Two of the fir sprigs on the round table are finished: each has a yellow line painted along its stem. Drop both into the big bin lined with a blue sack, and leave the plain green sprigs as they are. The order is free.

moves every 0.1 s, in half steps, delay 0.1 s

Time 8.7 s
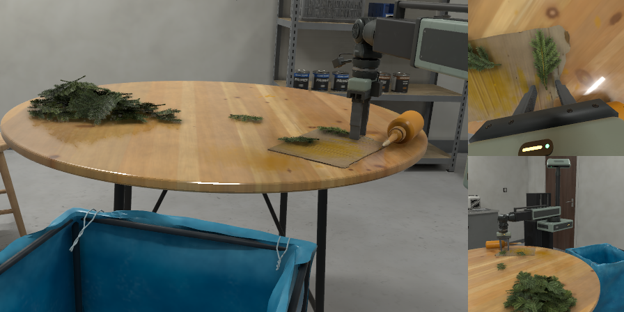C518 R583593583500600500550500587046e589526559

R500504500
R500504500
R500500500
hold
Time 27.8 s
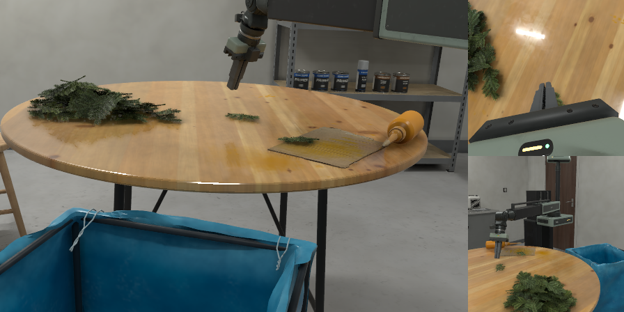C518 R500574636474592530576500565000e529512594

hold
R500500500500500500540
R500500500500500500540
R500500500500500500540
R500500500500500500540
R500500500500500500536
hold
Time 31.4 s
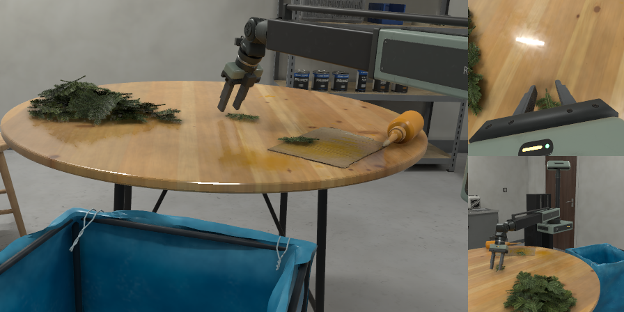C518 R498590640471589536578500562046e530531594

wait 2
R500502500
R500504500
R500504500
R500506500
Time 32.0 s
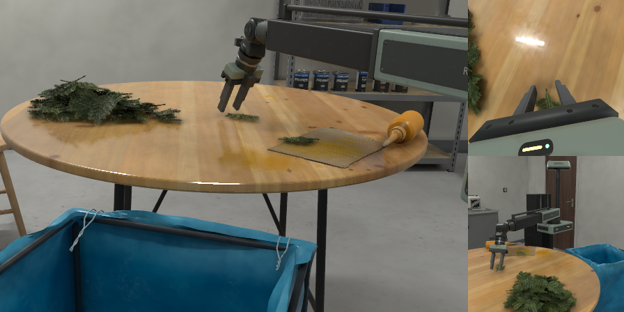C518 R498591640471589536578501562046e530531594

R500508500
R498510500
R500508500
R500508500
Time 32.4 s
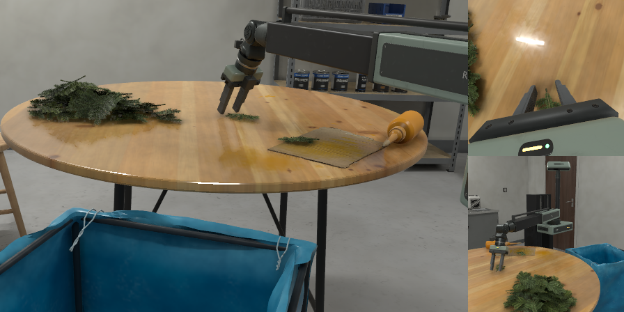C518 R498593640471589536578501562046e530533594

R500506500
R500506500
R500500500
hold
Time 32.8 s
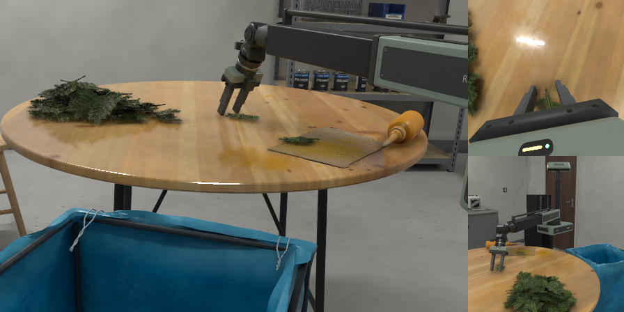C518 R498593640471588536578501562046e530534594

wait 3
R500500500500500500460
R500500500500500500460
R500500500500500500460
hold
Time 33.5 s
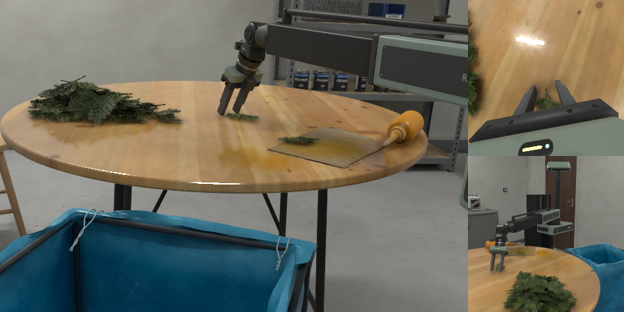C518 R498593640471589536578501562046e530534594

R500500500500500500460
hold
hold
hold
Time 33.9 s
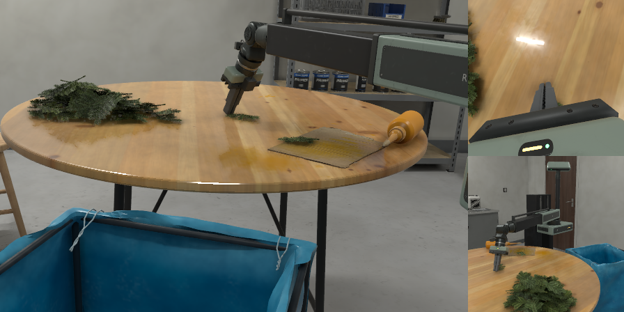C518 R498593640471589536578501562003e530534594

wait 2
R500498500
R500486500e498486500
R500470500e498470500
R500454500e500460498
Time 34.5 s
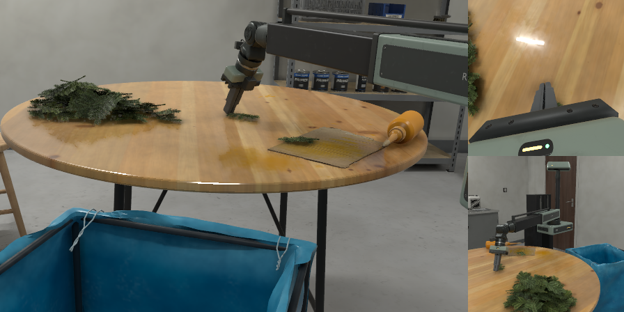C518 R498592640471589536578501562002e530533594

R500444500e505456494
R500442500e505456494
R500444500e502456496
R500448500e500456500
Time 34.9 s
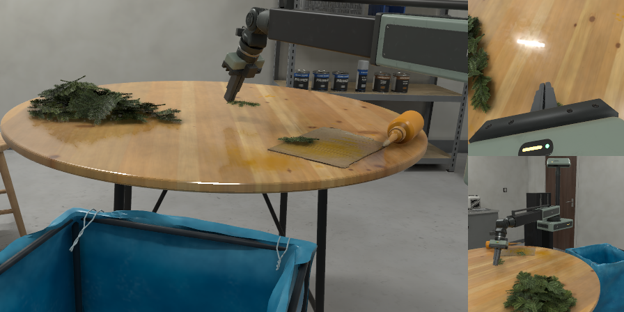C518 R498582640470588537578501562002e530523593

R500456500e495456506
R500472500e493468507
hold
hold
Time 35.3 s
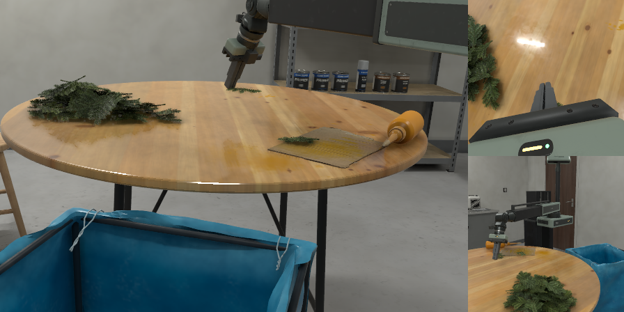C518 R498574640471589536578501562002e530514594

hold
hold
R498500496
R493502475498500498500
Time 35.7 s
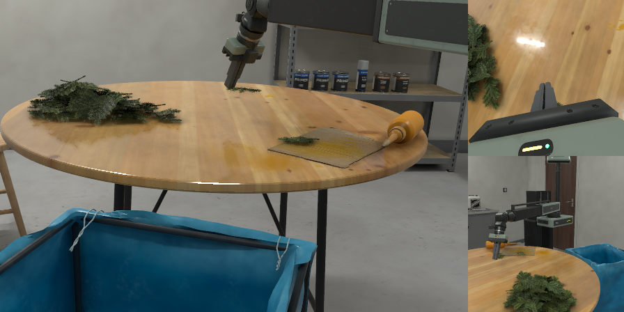C518 R498574640471589536578501562002e530514594

R487504450
R482506424496500498500
R478506405494500495500
R473506395492500495500
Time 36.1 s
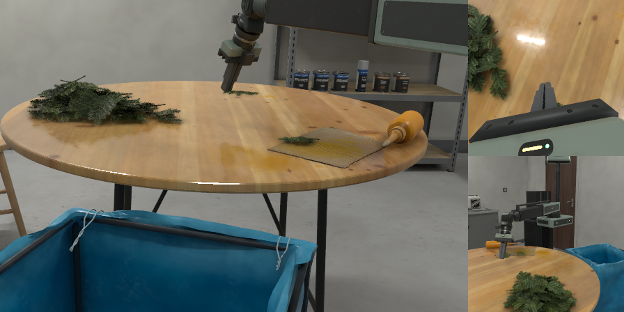C518 R494575624473590534578500562002e526515581

R473506393492500495500
R474508391492500495500
R474508389494500495500
R473508393494500495500
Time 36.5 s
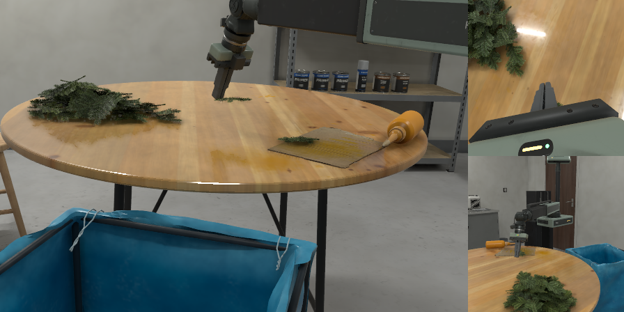C518 R490576604476592530579500562002e521514566

R473508393492500495500
R473506393492500495500
R473506393492500495500
R474506391492500495500
